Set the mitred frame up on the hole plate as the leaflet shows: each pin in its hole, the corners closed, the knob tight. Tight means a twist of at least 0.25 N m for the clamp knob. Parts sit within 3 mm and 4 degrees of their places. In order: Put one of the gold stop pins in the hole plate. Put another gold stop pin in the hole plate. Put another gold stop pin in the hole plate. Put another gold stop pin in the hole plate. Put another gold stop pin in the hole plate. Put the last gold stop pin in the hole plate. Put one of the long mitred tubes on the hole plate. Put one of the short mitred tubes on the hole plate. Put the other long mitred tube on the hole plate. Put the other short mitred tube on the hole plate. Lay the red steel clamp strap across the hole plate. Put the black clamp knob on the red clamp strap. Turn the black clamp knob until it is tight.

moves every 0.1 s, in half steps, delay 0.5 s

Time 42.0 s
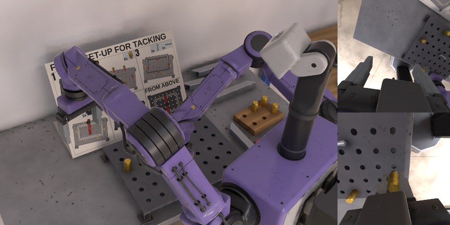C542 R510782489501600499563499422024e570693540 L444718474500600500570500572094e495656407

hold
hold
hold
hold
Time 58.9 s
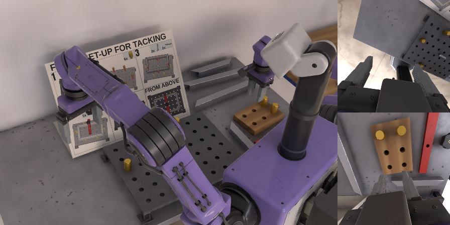C542 R589778587498600499563501423038e662722546 L444718474500600499570500572094e495656407

R514578508
R503564503
R499544502e495518496
R500528500
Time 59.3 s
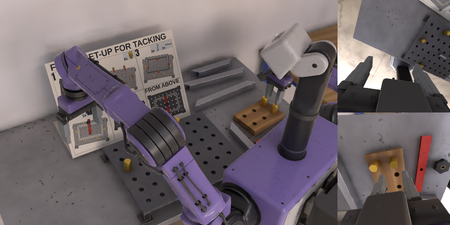C542 R607787592499600499563500422038e669738535 L444718474500600500570500572094e495656407

hold
hold
R500502500
R500500500500500500462
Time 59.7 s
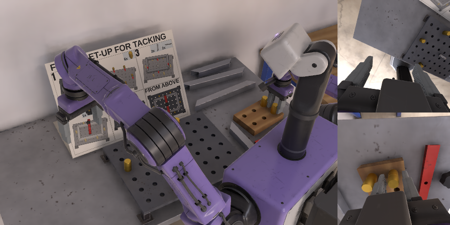C542 R610799593500600499563499422038e670741533 L444718474500600499570500572094e495656407

hold
hold
hold
R500500500
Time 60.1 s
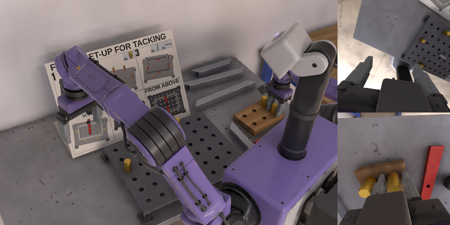C542 R610802593500600499563499422038e669743533 L444718474500600499570501572094e495656407

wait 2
R500492500
R497482501
R497468501
R496454499
R493438495
R489424489
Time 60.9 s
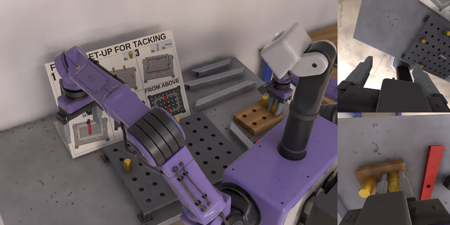C542 R610802593500600499563499422024e669743533 L444718474500600500570500572094e495656407

R478416474
R467414459
R452424438
R439438422
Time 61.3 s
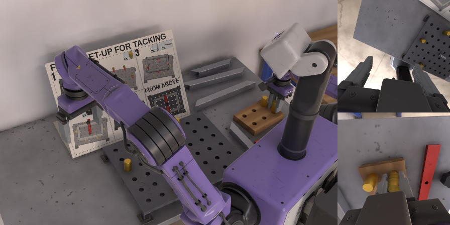C542 R610797593500600499563499422024e669742533 L444718474500600499570501572094e495656407

R428456406
R421470397e489494517
R412482391e481490527
R407488389e471472540
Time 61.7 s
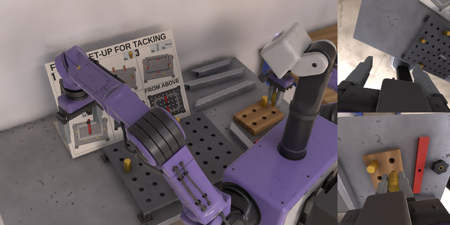C542 R606784589500600499563500422024e670738534 L444718474500600499570501572094e495656407

R409494390e467438549
R414496392e461404553
R419498392499500502500e450376555
R419496390e432360552
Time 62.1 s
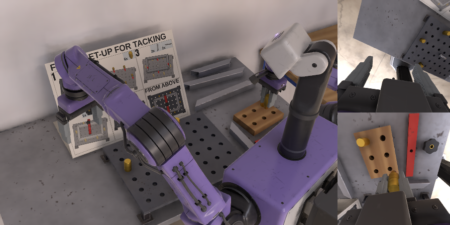C542 R595776574501600500563499422024e669736536 L444718474500600499570501572094e495656407

R422498389e410368548
R422500389e397384542
R422502389
R420502388
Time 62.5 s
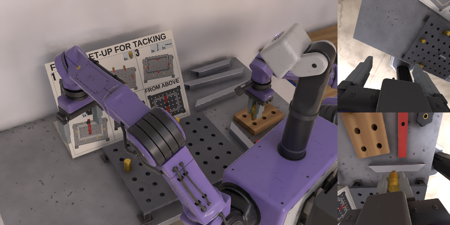C542 R580775557501600500563499422024e664727544 L444718474500600499570501572094e495656407

R416506388
R416512388
R421520395
R430528407
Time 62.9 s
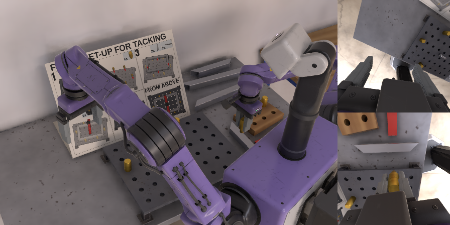C542 R567775539501600501563500422024e650705552 L444718474500600499570501572094e495656407

R442538425
R452548442
R468550461
R481548477
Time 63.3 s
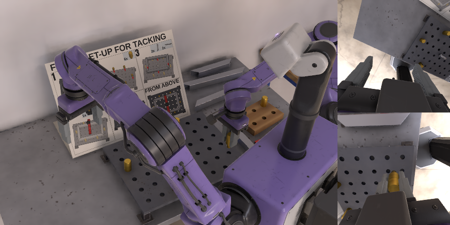C542 R554777521501600501563500422024e627692557 L444718474500600499570501572094e495656407

R492538493
R496528499
R499516502
hold
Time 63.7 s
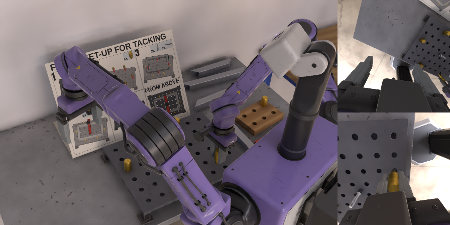C542 R545783509501600500563499422024e605691556 L444718474500600499570501572094e495656407

hold
hold
R500500500
R499502502
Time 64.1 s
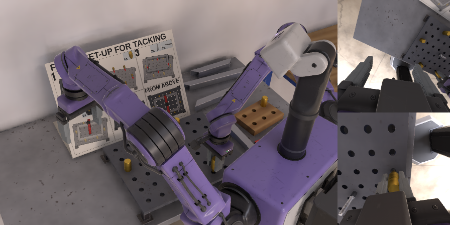C542 R543789508500600499563499422024e599695556 L444718474500600499570500572094e495656407

R499504502
R499506502
R500510500
R502512501
R502516501
R502516501
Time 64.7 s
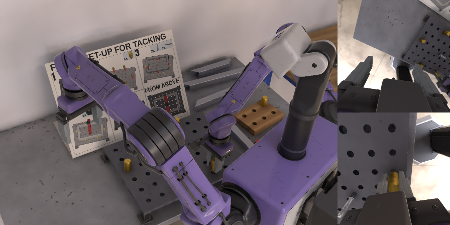C542 R543790508500600499563499422024e598695556 L444718474500600499570500572094e495656407

R502518501
R500518500
R501516498
R500514500
